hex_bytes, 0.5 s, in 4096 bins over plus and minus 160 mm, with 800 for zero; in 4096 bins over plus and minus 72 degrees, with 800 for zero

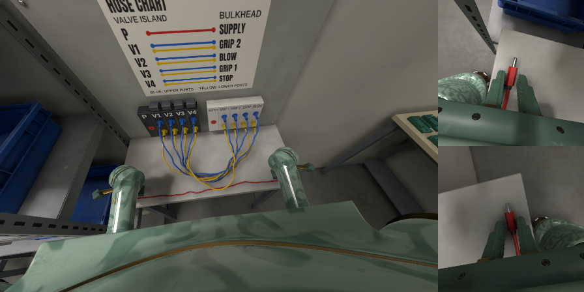R 286 619 223, 37 93 4, 13 -1 -99, 20. L -354 620 140, -37 93 -5, -14 0 99, 20. Base. Camera 634, 0 84 54, 100 0 0

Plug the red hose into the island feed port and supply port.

7FC7FC80C802804802FF77FE8078098027F8800FFF800800800
